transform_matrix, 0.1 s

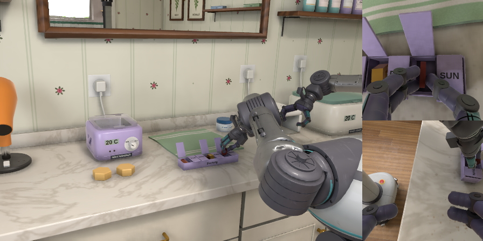R 384 -171 948, -5 74 -67, 97 19 13, 40, tips 0 -26 84, 8 26 85, -8 25 85. L 499 -25 845, 56 15 -82, -7 -97 -23, 4, tips 0 8 97, 8 -8 97, -8 -7 97. Camera -358 587 1224, 86 -44 -27, -45 -89 3
right matrix: -0.224 0.973 -0.050 0.384 0.646 0.187 0.740 -0.171 0.729 0.133 -0.671 0.948; gripper: 0.040; thumb: 0.000 -0.026 0.084; index: 0.008 0.026 0.085; middle: -0.008 0.025 0.085
left matrix: 0.827 -0.069 0.558 0.499 -0.183 -0.971 0.151 -0.025 0.531 -0.227 -0.816 0.845; gripper: 0.004; thumb: 0.000 0.008 0.097; index: 0.008 -0.008 0.097; middle: -0.008 -0.007 0.097

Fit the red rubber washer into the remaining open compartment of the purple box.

right index: 0.008 0.026 0.084
left matrix: 0.827 -0.069 0.558 0.496 -0.183 -0.971 0.151 -0.024 0.531 -0.227 -0.816 0.857; gripper: 0.011; thumb: 0.000 0.013 0.097; index: 0.008 -0.013 0.097; middle: -0.008 -0.012 0.097
